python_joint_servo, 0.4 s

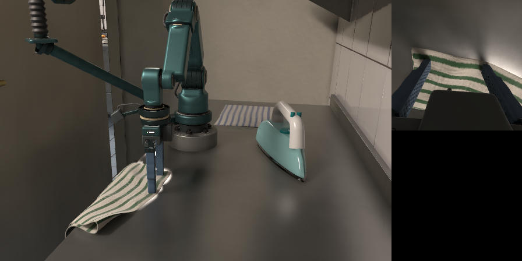R joints 42 34 106 0 40 -93, 188 -222 14, -1 0 -100, 78 -63 -1, 80. Camera 867 -557 379, -80 52 -31, 55 84 0
arm.servo_j([0.726, 0.596, 1.849, -0.007, 0.701, -1.616])
arm.gripper.move(0.080)

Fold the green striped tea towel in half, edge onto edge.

arm.servo_j([0.536, 0.608, 1.836, 0.007, 0.694, -1.441])
